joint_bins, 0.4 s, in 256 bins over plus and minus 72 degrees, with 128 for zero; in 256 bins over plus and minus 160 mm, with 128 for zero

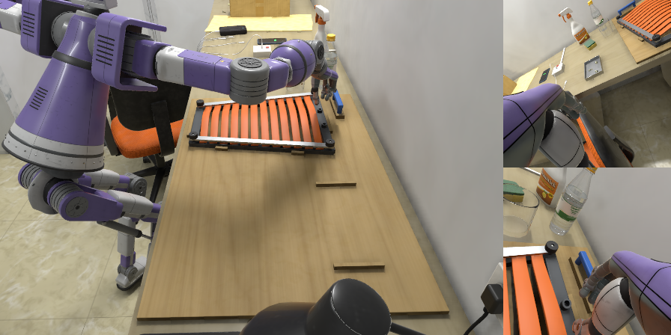R joints 98 78 -70 85 76 -50 16, 563 -481 865, 0 0 -100, 100 -10 0, 30, tips 15 25 125, 24 70 125, 7 70 126, -10 40 66. L joints 98 127 -62 135 123 -53 -30, 297 362 984, 0 1 -100, -83 56 0, 96, tips 15 12 123, 21 -106 124, 4 -106 125, -13 -107 122. Torso joints 348. Base. Camera -498 -1041 1479, 61 51 -61, 62 -79 -3

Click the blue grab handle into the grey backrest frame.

131 118 129 122 109 118 156 80 128 128 128 128 128 128 128 128 128 128 128 128 128 128 128 128 128 128 128 255 128 128 128 128 128 128 128 128 128 128 128 128 128 128 128 128
